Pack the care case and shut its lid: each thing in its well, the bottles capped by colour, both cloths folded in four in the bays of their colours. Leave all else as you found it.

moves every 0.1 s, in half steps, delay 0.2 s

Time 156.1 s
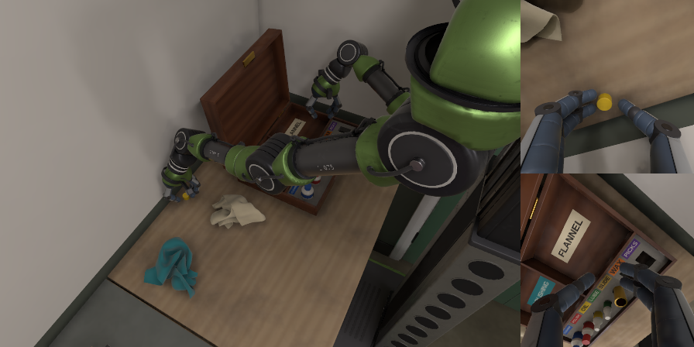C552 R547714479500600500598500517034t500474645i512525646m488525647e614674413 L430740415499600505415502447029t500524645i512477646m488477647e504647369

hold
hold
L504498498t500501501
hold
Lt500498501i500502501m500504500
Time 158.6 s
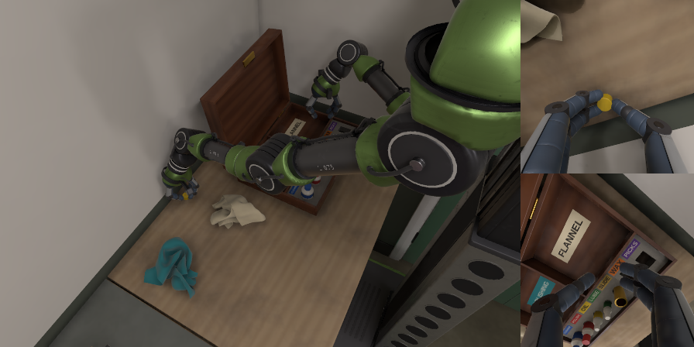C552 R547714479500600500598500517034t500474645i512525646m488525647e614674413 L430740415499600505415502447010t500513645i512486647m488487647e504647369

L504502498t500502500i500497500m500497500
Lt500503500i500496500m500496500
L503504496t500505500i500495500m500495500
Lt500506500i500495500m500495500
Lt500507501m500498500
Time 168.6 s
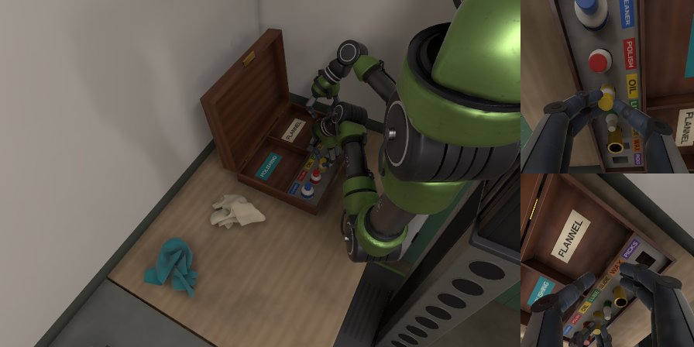C552 R547714479500600500598500517034t500474645i512525646m488525647e614674413 L544724436505600499429504570009t500514645i512486646m488490646e553673338

L501514497t500482492i500519492m500513494
L501514497t500480490i500520491m500515493
L500514496
L500514496m500514494
L500516496t500481491i500521491
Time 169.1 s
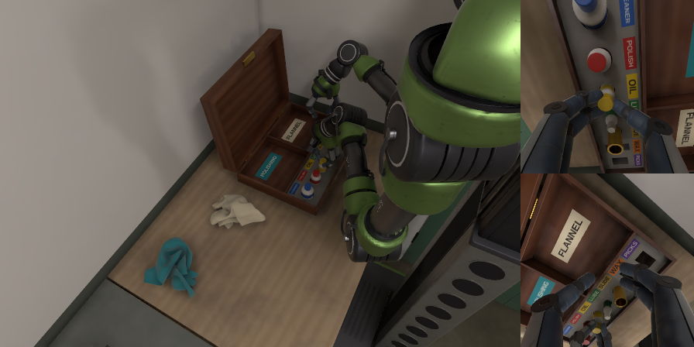C552 R547714479500600500598500517034t500474645i512525646m488525647e614674413 L544725437505600499429504570008t500513644i512486646m488491645e553673338

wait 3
L500516496
Lt500480490i500518493m500515493
hold
hold
L501508493
L501502493
L501494493
L502488495
L501486497
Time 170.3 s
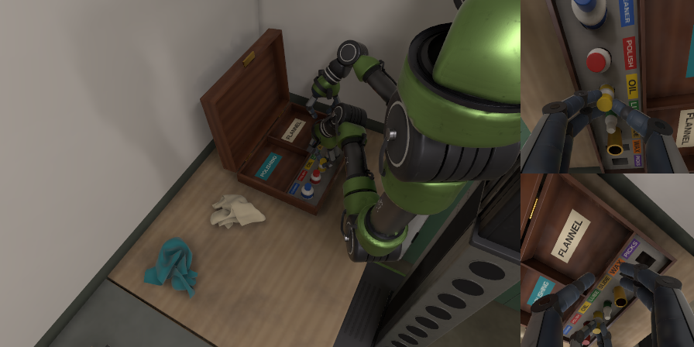C552 R547714479500600500598500517034t500474645i512525646m488525647e614674413 L544725437505600499429504570007t500512643i512484646m488491645e553673338

L502484499t500486494i500516494m500511495
Lt500487495m500510496
hold
hold
hold
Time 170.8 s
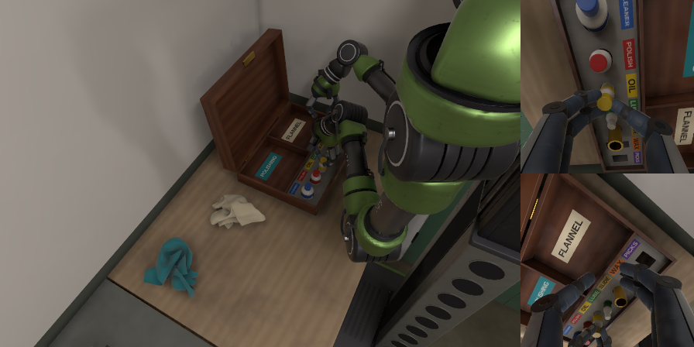C552 R547714479500600500598500517034t500474645i512525646m488525647e614674413 L544723436505600499429504570008t500513644i512484646m488491646e553673338

hold
L501502497
L501504497
L501506497
L501506497
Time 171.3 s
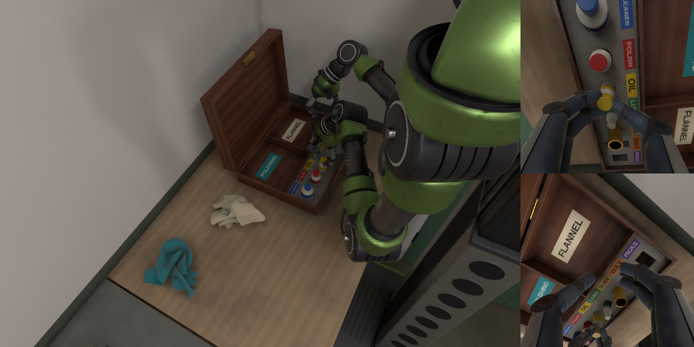C552 R547714479500600500598500517034t500474645i512525646m488525647e614674413 L544723436505600499429504570008t500513644i512484646m488491646e553673338

L501506497
L501506497
hold
L501504497
hold
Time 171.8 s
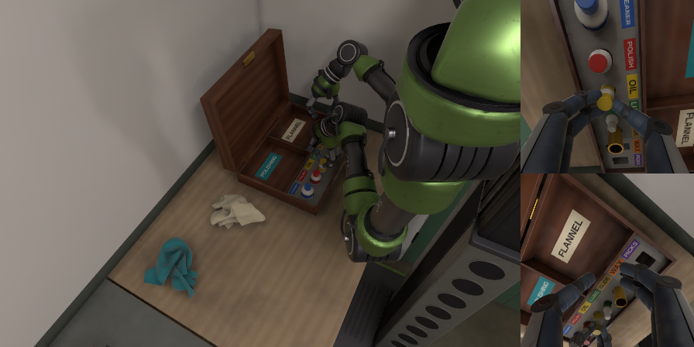C552 R547714479500600500598500517034t500474645i512525646m488525647e614674413 L544725436505600499429504570008t500513644i512484646m488491646e553673338

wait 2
Lt500493498i500508498m500505498
Lt500499500i500501500m500501500
Lt500501500i500499500m500498500
Lt500502500i500497500m500497500
Lt500503500i500496500m500496500
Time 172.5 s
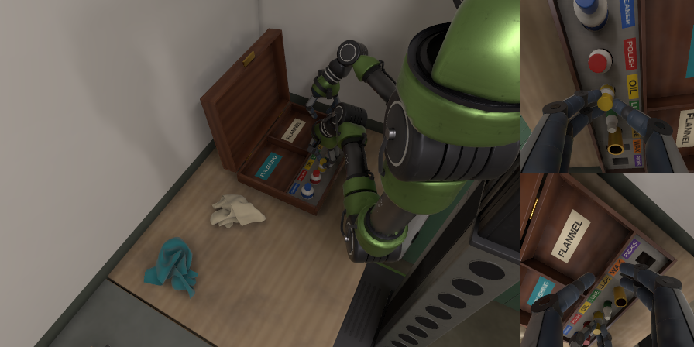C552 R547714479500600500598500517034t500474645i512525646m488525647e614674413 L544725436505600499429504570010t500514644i512484647m488490646e553673338

Lt500509500i500492499m500488500
Lt500509500m500487500
Lt500506501i500497500m500491501
hold
Lt500501501
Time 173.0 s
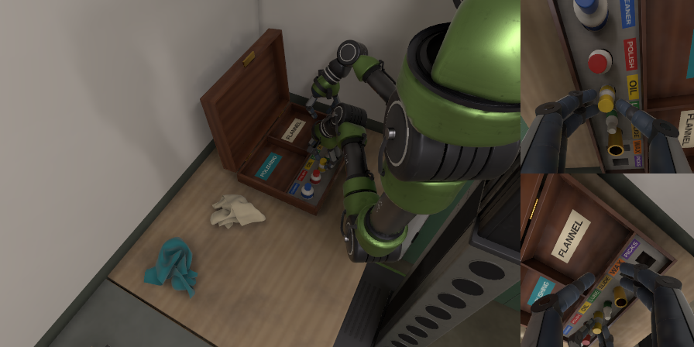C552 R547714479500600500598500517034t500474645i512525646m488525647e614674413 L544725436505600499429504570023t500520645i512478646m488482646e553673338

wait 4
L502486499
L501472497
L501458497
L499452494
L495452489501498502500
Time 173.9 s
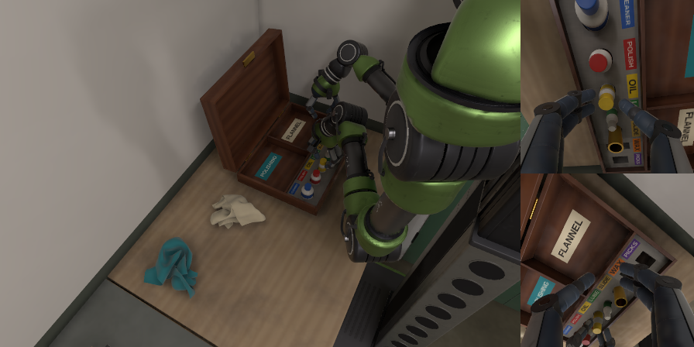C552 R547714479500600500598500517034t500474645i512525646m488525647e614674413 L544723436505600499429504570032t500525646i512476647m488476647e553673338

L491456482
R504500503506494499500 L487464473500494500500
R505500506513488498500 L482470464500492500500
R510502511521480496500 L479478457498490501500
R512502514527474496500 L476484452499490503500
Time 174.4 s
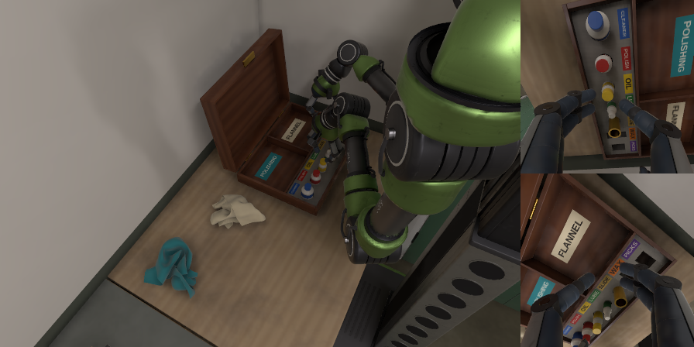C552 R547715479501600500598499518034t500474645i512525646m488525647e614674413 L542714434504600500428503569032t500525646i512476647m488476647e553673337

R513502516530470494500 L474488448499490503500
R511500517530470494500 L473490446501488502500
R511498517530470494500 L472492445501488502500
R511496517530470494500 L473492446501488502500
R510496515530470494500 L473490446499488503500
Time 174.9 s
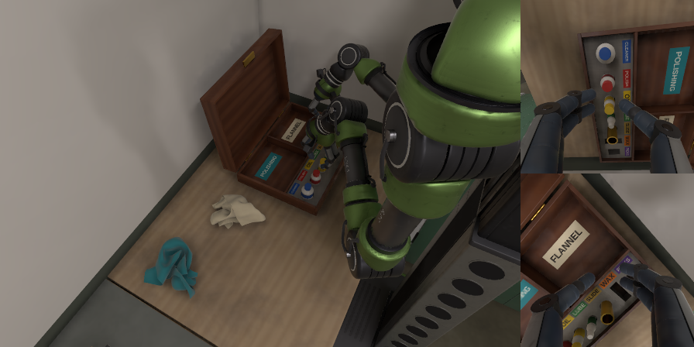C552 R549715483502599517594492533034t500474645i512525646m488525647e616673411 L538710425503600500423503564032t500525646i512476647m488476647e553674329

R507494514528468493500 L473490446498488501500
R506492513528468493500 L473490446498488501500
R504490513528468493500 L471492447499490503500
R505490511528468493500 L472490449499490503500
R505490511527468491500 L472490449501488502500
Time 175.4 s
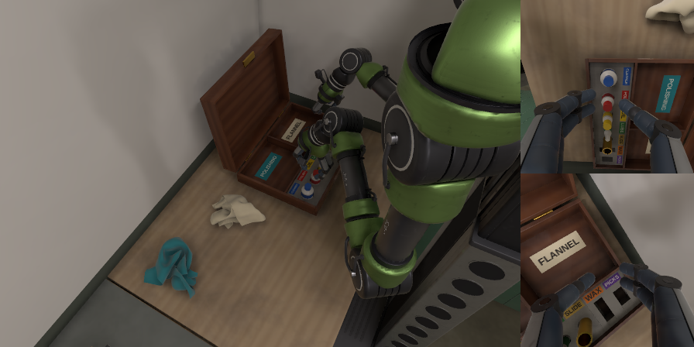C552 R550714487501592539583478551034t500474645i512525646m488525647e619673408 L531709414503600500418502557032t500525646i512476647m488476647e554674320

R503490510525468492500 L474490448501488502500
R500488509525468492500 L474490448501488502500
R501486506525468492500 L473490446499488503500
R500486504526468489500 L473490446499488503500
R500486504526468489500 L473490446499488503500
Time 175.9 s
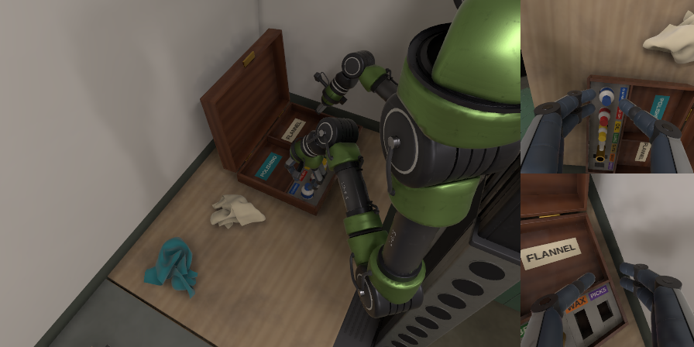C552 R551712491493582557566461564034t500474645i512525646m488525647e621672405 L524706402502600501413501549032t500525646i512476647m488476647e556673311

R499486503526466489500 L475490445499490503500
R498486501523466488500 L473488446499490503500
R497486499523466488500 L474488448499488503500
R495484498523466488500 L474490453500488500500
R496486497523466488500 L479492457500490500500
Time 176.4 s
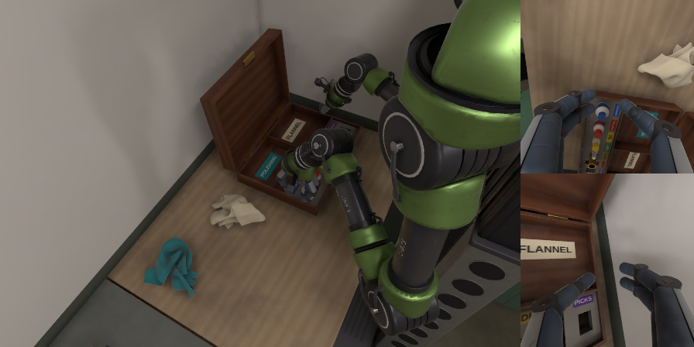C552 R550709492483571569545443569034t500474645i512525646m488525647e625671402 L518704390500600501409500541032t500525646i512476647m488476647e560671304

R496486496523466488500 L483494466
R495486494522466487500 L487496475499496503500
R494486492521466487500
R496486491521466487500
R496488488521466487500
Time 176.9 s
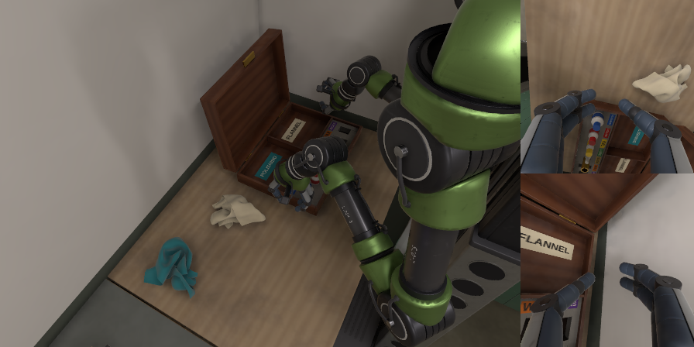C552 R549706492472561574524430567034t500474645i512525646m488525647e628670400 L514703382500600501407500536032t500525646i512476647m488476647e565670300

R496488487520466486500
R496488487520466486500
R496488487520466486500
R495490485520466486500
R496492482519466484500
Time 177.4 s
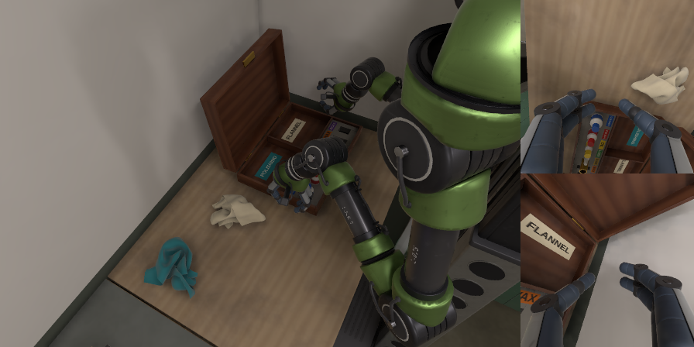C552 R547703489457553573497418557034t500474645i512525646m488525647e631668398 L513703381499600500406499535032t500525646i512476647m488476647e565670300

R497492481519466484500
R496492479519464484500
R498494479519464484500
R499496480517466485500
R502498486512478487500
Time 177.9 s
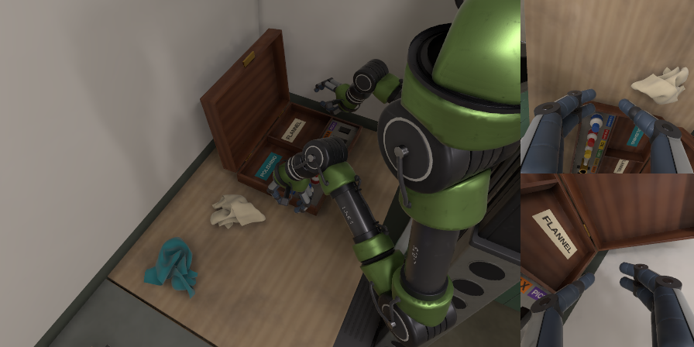C552 R546701485444548568474413541034t500474645i512525646m488525647e634667396 L513703381499600500406499535032t500525646i512476647m488476647e565670300

R501498493
hold
hold
hold
hold
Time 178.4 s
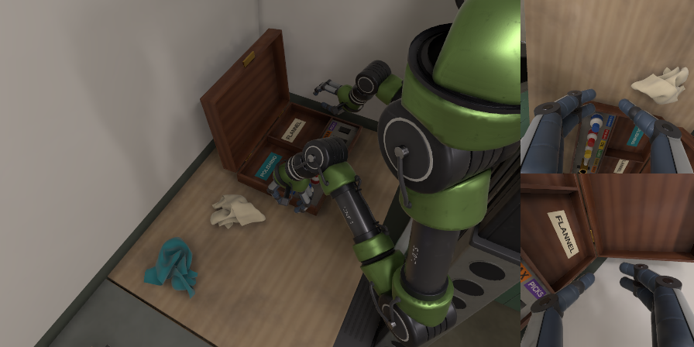C552 R545700482438548562461412529034t500474645i512525646m488525647e636666395 L513703381499600500406499535032t500525646i512476647m488476647e565670300

hold
R500500500
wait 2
R501498493506488495500t500495500i500505500m500506500
R501498484512476487500
R502498477516466483500
R503498474518464482500
R505500475517466480500
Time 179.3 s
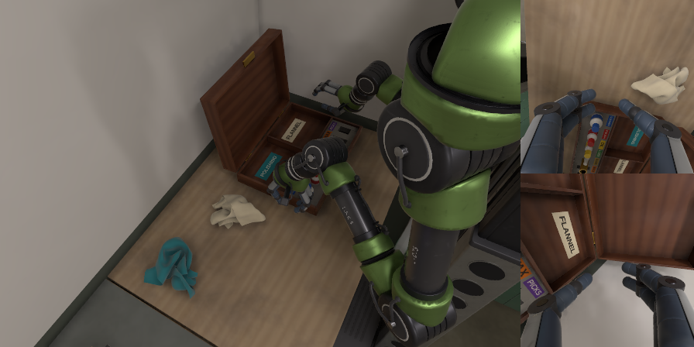C552 R545700481435548559455413522043t500470645i512529647m488530647e637666395 L513703381499600500406499535032t500525646i512476647m488476647e565670300

R507500474517466480500
R508502476514466479500
R508502476514464479500
R510502475514466479500
R512502474514466479500
